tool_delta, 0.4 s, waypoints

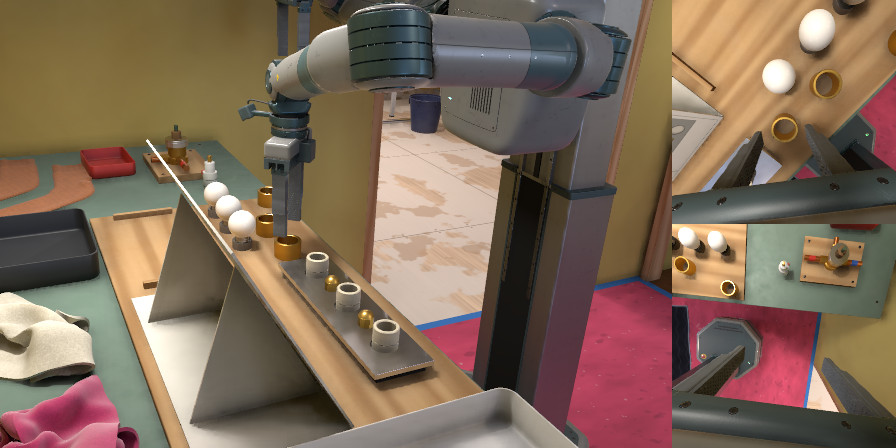R -94 264 1657, 0 100 0, -39 0 92, 128. L -68 486 1156, 0 100 0, 26 0 96, 70. Base. Camera 567, 2 39 92, 100 -4 0

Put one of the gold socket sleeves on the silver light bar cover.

R500500500500500500500 L498499550500500500500 B500500500
